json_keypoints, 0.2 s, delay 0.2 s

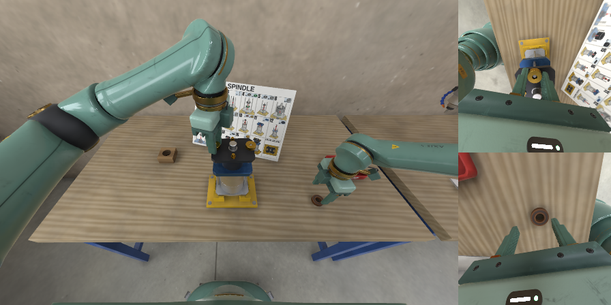R 422 -324 52, 0 0 -100, -100 -2 0, 66. L 451 38 257, 0 0 -100, 95 -31 0, 27. Base. Head 0 48. Camera 164 0 545, 67 0 -74, 0 -100 0
{"right": {"points": [422.7, -323.6, 172.0, 465.5, -322.8, 51.9, 379.5, -324.3, 52.1]}, "left": {"points": [450.6, 37.5, 376.6, 472.9, 30.5, 256.6, 428.4, 45.1, 256.6]}, "base": [0.0, 0.0, 0.000], "head": [0.001, 0.839]}

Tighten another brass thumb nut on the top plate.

{"right": {"points": [422.7, -323.5, 171.6, 465.4, -322.7, 51.5, 379.4, -324.2, 51.6]}, "left": {"points": [450.7, 37.9, 375.3, 478.9, 38.1, 255.3, 422.1, 38.5, 255.4]}}
